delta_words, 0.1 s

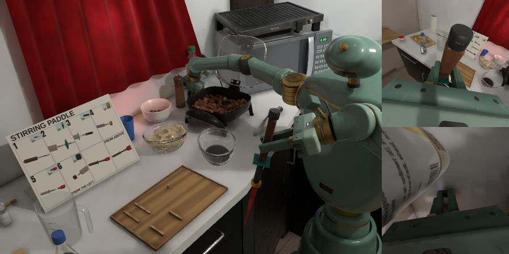R -71 881 1778, -21 96 18, 80 27 -54, 12. L 136 499 739, -91 35 23, 26 2 97, 26. Base. Camera 1801, -4 51 86, 100 8 0

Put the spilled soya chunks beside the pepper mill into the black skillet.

R right 1 up 18 tipaway 0 close 1 L right 0 tipaway 0 close 26 B500500500
